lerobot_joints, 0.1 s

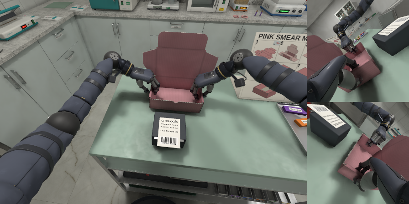R joints 75 49 -79 81 109 -67 -57, 569 -213 912, 0 -3 -100, 14 99 -3, 3, tips 16 37 123, 25 55 124, 4 56 123, -10 43 56, -22 41 50. L joints 57 12 -37 58 92 -85 -70, 597 10 917, -6 -34 -94, 12 93 -34, 12, tips 15 -36 123, 23 -63 125, 7 -63 125, -10 -42 59, -21 -41 53. Torso joints 672. Base. Head 0 49. Camera 126 2 1381, 66 0 -75, 0 -100 0
{"right_j1.pos": 75.3, "right_j2.pos": 48.8, "right_j3.pos": -78.5, "right_j4.pos": 81.3, "right_j5.pos": 109.4, "right_j6.pos": -67.1, "right_j7.pos": -57.0, "right_grip.pos": 3, "right_thumb_x.pos": 15.9, "right_thumb_y.pos": 37.4, "right_thumb_z.pos": 123.3, "right_index_x.pos": 24.7, "right_index_y.pos": 55.1, "right_index_z.pos": 123.7, "right_middle_x.pos": 3.6, "right_middle_y.pos": 55.5, "right_middle_z.pos": 122.7, "right_ring_x.pos": -10.0, "right_ring_y.pos": 42.8, "right_ring_z.pos": 55.5, "right_little_x.pos": -22.4, "right_little_y.pos": 41.4, "right_little_z.pos": 50.5, "left_j1.pos": 56.9, "left_j2.pos": 11.9, "left_j3.pos": -37.0, "left_j4.pos": 58.1, "left_j5.pos": 91.7, "left_j6.pos": -84.6, "left_j7.pos": -69.6, "left_grip.pos": 13, "left_thumb_x.pos": 15.0, "left_thumb_y.pos": -36.0, "left_thumb_z.pos": 123.1, "left_index_x.pos": 23.4, "left_index_y.pos": -63.0, "left_index_z.pos": 125.2, "left_middle_x.pos": 6.7, "left_middle_y.pos": -62.9, "left_middle_z.pos": 125.3, "left_ring_x.pos": -9.7, "left_ring_y.pos": -41.7, "left_ring_z.pos": 58.7, "left_little_x.pos": -21.4, "left_little_y.pos": -40.6, "left_little_z.pos": 53.2, "t1.pos": 672.4, "forward.pos": 0.0, "left.pos": 0.0, "turn_left.pos": 0.0, "pan.pos": 0.1, "tilt.pos": 48.9}

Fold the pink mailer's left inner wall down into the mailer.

{"right_j1.pos": 74.5, "right_j2.pos": 48.6, "right_j3.pos": -79.1, "right_j4.pos": 80.5, "right_j5.pos": 109.2, "right_j6.pos": -67.0, "right_j7.pos": -57.5, "right_grip.pos": 0, "right_thumb_x.pos": 20.5, "right_thumb_y.pos": 74.5, "right_thumb_z.pos": 102.8, "right_index_x.pos": 20.3, "right_index_y.pos": 39.3, "right_index_z.pos": 116.5, "right_middle_x.pos": 5.2, "right_middle_y.pos": 39.2, "right_middle_z.pos": 114.5, "right_ring_x.pos": -10.1, "right_ring_y.pos": 42.8, "right_ring_z.pos": 55.9, "right_little_x.pos": -22.1, "right_little_y.pos": 41.4, "right_little_z.pos": 50.5, "left_j1.pos": 57.1, "left_j2.pos": 11.6, "left_j3.pos": -37.0, "left_j4.pos": 57.4, "left_j5.pos": 91.8, "left_j6.pos": -84.6, "left_j7.pos": -69.8, "left_grip.pos": 0, "left_thumb_x.pos": 19.0, "left_thumb_y.pos": -61.4, "left_thumb_z.pos": 111.5, "left_index_x.pos": 21.5, "left_index_y.pos": -49.6, "left_index_z.pos": 120.2, "left_middle_x.pos": 5.7, "left_middle_y.pos": -50.1, "left_middle_z.pos": 119.6, "left_ring_x.pos": -9.8, "left_ring_y.pos": -42.1, "left_ring_z.pos": 59.3, "left_little_x.pos": -21.1, "left_little_y.pos": -40.6, "left_little_z.pos": 53.0, "t1.pos": 671.8, "forward.pos": -0.1, "left.pos": 0.0, "turn_left.pos": 0.0, "pan.pos": 0.2, "tilt.pos": 48.8}
